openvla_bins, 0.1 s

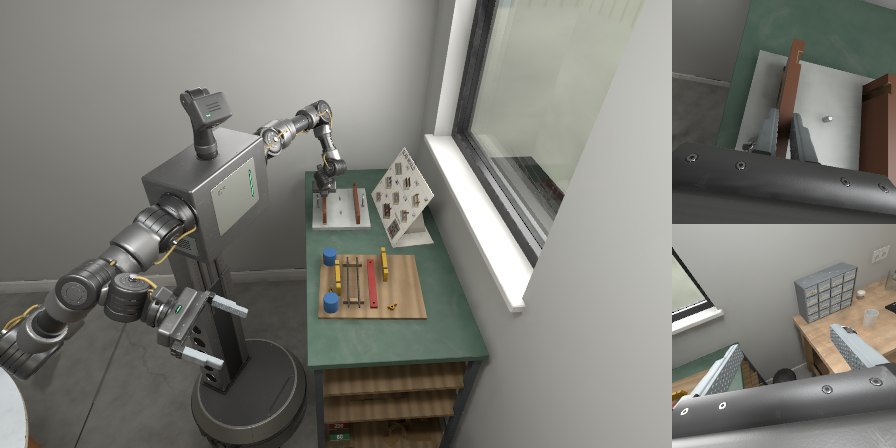R -206 217 807, 93 37 4, -21 62 -76, 110. L -56 -152 2037, -2 23 97, 100 -2 2, 15. Base. Camera 1229, 0 -78 -62

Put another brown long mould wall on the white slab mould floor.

128 128 128 128 128 128 255 127 130 128 126 127 127 1 128 128 128
